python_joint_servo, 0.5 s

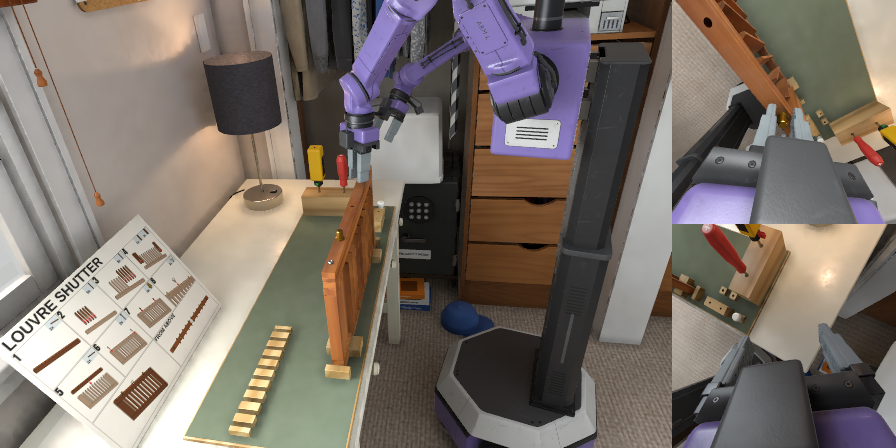R joints 106 64 53 108 -63 -37 -9, 532 -210 201, 32 50 -81, 76 -64 -10, 94. L joints 160 23 8 126 -33 -48 106, 416 267 279, 4 7 -100, 85 -53 0, 23. Torso joints 840. Base. Camera 5 1208 746, 40 -77 -50, -91 -41 -9
right.servo_j([1.847, 1.116, 0.924, 1.885, -1.108, -0.649, -0.149])
right.gripper.move(0.094)
left.servo_j([2.789, 0.400, 0.132, 2.207, -0.569, -0.839, 1.849])
left.gripper.move(0.023)
torso.move(0.840)
base.move(0.000, 0.000, 0.000)

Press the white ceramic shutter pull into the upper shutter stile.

right.servo_j([1.848, 1.116, 0.923, 1.887, -1.110, -0.649, -0.147])
left.servo_j([2.844, 0.415, 0.148, 2.207, -0.531, -0.916, 1.853])
left.gripper.move(0.024)
